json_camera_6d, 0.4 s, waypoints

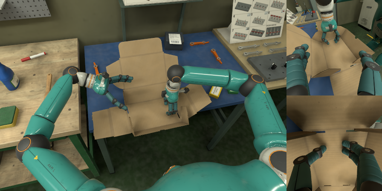R 125 60 904, -3 63 78, 26 75 -60, 40, tips 0 -29 145, 12 27 147, -12 28 147. L -72 -12 793, 90 29 31, -11 86 -51, 126, tips 0 75 145, 12 -74 146, -12 -73 147. Base. Camera 1608, 3 -63 -78
{"right": {"position": [0.125, 0.060, 0.904], "rotation": [0.965, -0.186, 0.186, 0.262, 0.755, -0.601], "gripper": 0.040, "thumb": [0.000, -0.029, 0.145], "index": [0.012, 0.027, 0.147], "middle": [-0.012, 0.028, 0.147]}, "left": {"position": [-0.072, -0.012, 0.793], "rotation": [0.414, -0.424, -0.806, -0.106, 0.857, -0.505], "gripper": 0.126, "thumb": [0.000, 0.075, 0.145], "index": [0.012, -0.074, 0.146], "middle": [-0.012, -0.073, 0.147]}, "base": [0.000, 0.000, 0.000]}

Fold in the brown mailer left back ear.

{"right": {"position": [0.125, 0.067, 0.915], "rotation": [0.966, -0.184, 0.181, 0.256, 0.763, -0.593], "gripper": 0.041, "thumb": [0.000, -0.028, 0.145], "index": [0.012, 0.030, 0.148], "middle": [-0.012, 0.029, 0.148]}, "left": {"position": [-0.071, -0.022, 0.824], "rotation": [0.178, -0.727, -0.663, 0.220, 0.686, -0.693], "gripper": 0.126, "thumb": [0.000, 0.075, 0.145], "index": [0.012, -0.073, 0.146], "middle": [-0.012, -0.074, 0.146]}, "base": [0.000, 0.000, 0.000]}
